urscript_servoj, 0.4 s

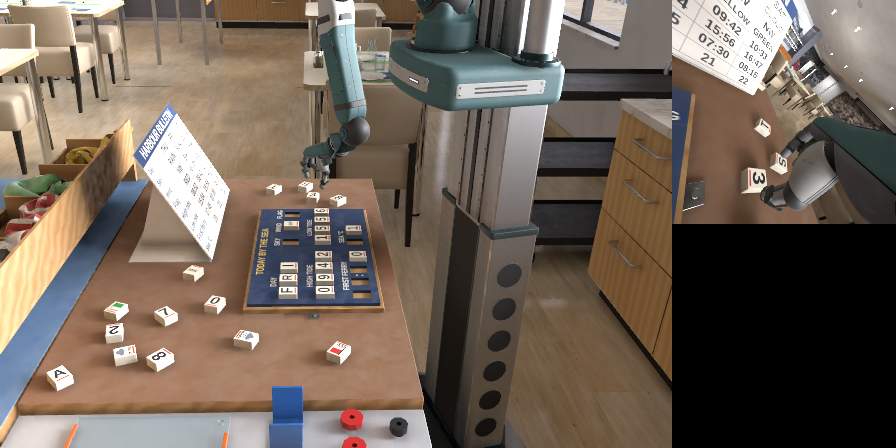R joints 67 85 115 -69 -9, 231 -378 868, 0 -24 -97, 49 -84 21, 31, tips 15 15 124, 15 78 125, 6 43 74. Torso joints 916. Base. Camera 635 1239 1540, -25 -86 -44, -96 27 2
servoj([1.1698, 1.4764, 2.0019, -1.2050, -0.1537])
rq_move(173)
set_thumb([0.015, 0.015, 0.124])
set_index([0.015, 0.078, 0.125])
set_middle([0.006, 0.043, 0.074])
set_torso([0.916])
set_base([0.000, 0.000, 0.0000])

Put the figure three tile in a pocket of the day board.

servoj([1.2313, 1.5225, 1.9915, -1.2242, 0.5713])
rq_move(174)
set_middle([0.006, 0.043, 0.073])
set_base([0.000, 0.000, 0.0001])
